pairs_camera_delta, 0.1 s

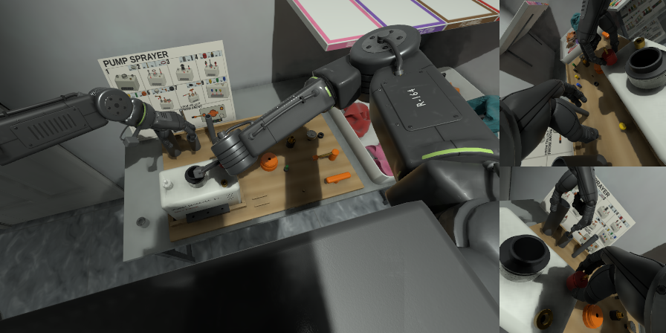R -74 -19 578, 0 48 88, -34 -83 45, 22, tips 10 21 104, 20 56 105, 5 55 104, -8 36 47, -19 35 43. L -204 -75 598, 0 48 88, -90 38 -20, 49, tips 12 -8 104, 20 -69 105, 5 -70 105, -8 -34 55, -18 -33 50. Base. Head -15 61. Camera 681, 0 -48 -88

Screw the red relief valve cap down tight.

R: position x=-1 y=+0 z=+0 rotation rx=-0.1 ry=+1.5 rz=+2.6 grip=-15 thumb thumb_x=+12 thumb_y=+18 thumb_z=-5 index index_x=-3 index_y=-11 index_z=-3 middle middle_x=+0 middle_y=-7 middle_z=-3 ring ring_x=+0 ring_y=-1 ring_z=+0 little little_x=+0 little_y=+0 little_z=+0 | L: position x=+0 y=+0 z=+0 grip=+1 thumb thumb_x=+0 thumb_y=+0 thumb_z=+0 index index_x=+0 index_y=+0 index_z=+0 middle middle_x=+0 middle_y=+0 middle_z=+0 ring ring_x=+0 ring_y=+0 ring_z=+0 little little_x=+1 little_y=+0 little_z=-1 | base forward=+0 left=+0 turn_left=+0.0
